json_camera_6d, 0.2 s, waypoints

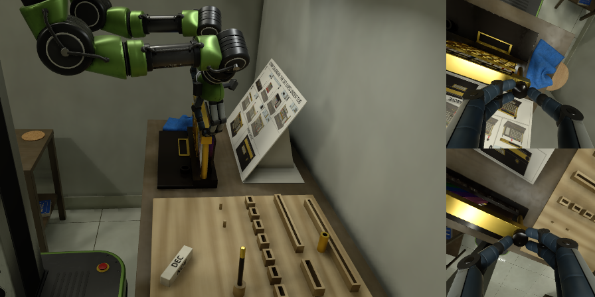R -43 -53 1004, -8 88 47, 63 41 -66, 19, tips 0 -21 144, 12 16 146, -12 15 145. L -86 -209 1283, -8 88 48, -40 -46 79, 19, tips 0 19 144, 12 -16 145, -12 -17 146. Base. Camera 1423, 7 -87 -48
{"right": {"position": [-0.043, -0.053, 1.004], "rotation": [0.769, -0.248, 0.589, 0.634, 0.410, -0.656], "gripper": 0.019, "thumb": [0.000, -0.021, 0.144], "index": [0.012, 0.016, 0.146], "middle": [-0.012, 0.015, 0.145]}, "left": {"position": [-0.086, -0.209, 1.283], "rotation": [-0.915, 0.128, -0.383, -0.397, -0.464, 0.792], "gripper": 0.019, "thumb": [0.000, 0.019, 0.144], "index": [0.012, -0.016, 0.145], "middle": [-0.012, -0.017, 0.146]}, "base": [0.000, 0.000, 0.000]}

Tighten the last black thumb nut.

{"right": {"position": [-0.043, -0.053, 1.004], "rotation": [0.836, -0.199, 0.511, 0.543, 0.436, -0.718], "gripper": 0.004, "thumb": [0.000, -0.006, 0.139], "index": [0.012, 0.004, 0.142], "middle": [-0.012, 0.005, 0.142]}, "left": {"position": [-0.086, -0.209, 1.282], "rotation": [-0.954, 0.073, -0.291, -0.290, -0.475, 0.830], "gripper": 0.003, "thumb": [0.000, 0.007, 0.140], "index": [0.012, -0.006, 0.142], "middle": [-0.012, -0.005, 0.142]}, "base": [0.000, 0.000, 0.000]}
